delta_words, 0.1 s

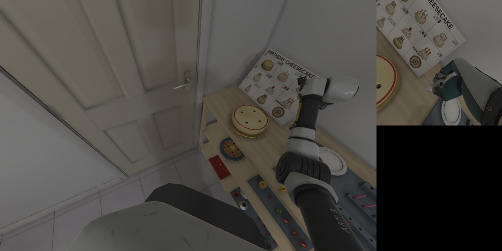R 544 488 444, 0 100 0, 69 0 73, 10, tips 15 29 124, 24 51 126, 6 56 125, -10 42 56, -22 41 51. Base. Camera 695, 0 81 59, 100 0 0

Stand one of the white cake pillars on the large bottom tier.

R near 1 tipaway 0 close 10t501511497i499494498m500494497r500500500l501499501 B493528560
